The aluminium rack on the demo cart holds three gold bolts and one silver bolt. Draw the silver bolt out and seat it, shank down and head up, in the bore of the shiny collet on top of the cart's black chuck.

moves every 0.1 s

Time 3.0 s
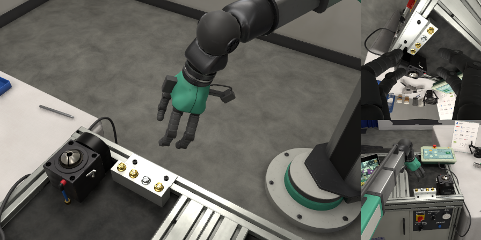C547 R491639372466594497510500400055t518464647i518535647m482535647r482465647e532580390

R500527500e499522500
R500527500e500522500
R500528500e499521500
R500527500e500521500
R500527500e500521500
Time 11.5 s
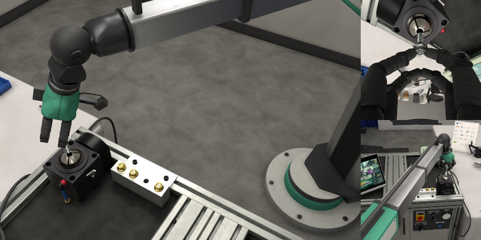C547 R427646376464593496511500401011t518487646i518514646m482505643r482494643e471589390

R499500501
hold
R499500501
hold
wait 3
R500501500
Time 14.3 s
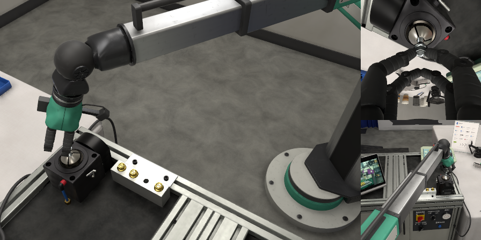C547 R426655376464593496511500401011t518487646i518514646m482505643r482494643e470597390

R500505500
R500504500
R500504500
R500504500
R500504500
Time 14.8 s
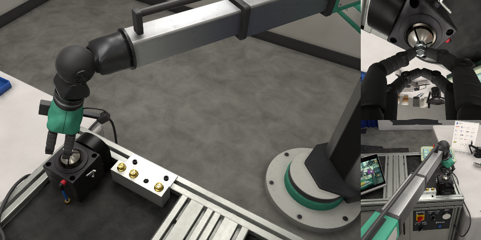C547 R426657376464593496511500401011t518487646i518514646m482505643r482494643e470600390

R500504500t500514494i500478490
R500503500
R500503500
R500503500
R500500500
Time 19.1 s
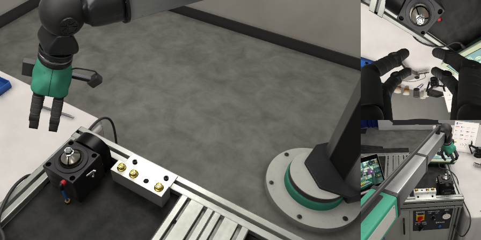C547 R426631376464593496511500401036t518474647i518526646m482526647r482475647e470574390

hold
hold
hold
hold
hold
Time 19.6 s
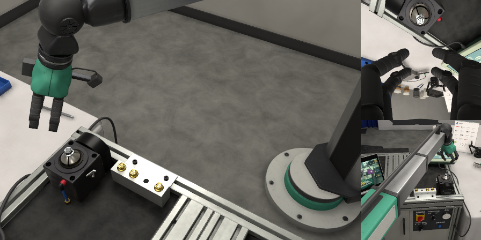C547 R426631376464593496511500401036t518474647i518526646m482526647r482475647e470574390

done
